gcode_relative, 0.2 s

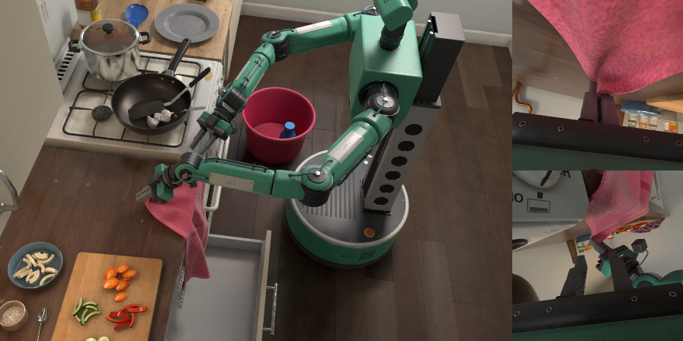R 661 408 952, 47 81 -35, -85 52 8, 30. L 808 610 924, 72 14 -68, -23 97 -5, 3. Camera 465 1540 2291, 0 -62 -78, -99 -9 8

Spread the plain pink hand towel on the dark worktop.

T1 G91 G1 X-17.0 Y-21.5 Z6.1 A-0.9 B-3.5 C0.4 S30.5
T2 G91 G1 X12.8 Y8.5 Z-0.6 A-3.6 B-3.6 C5.4 S0.3
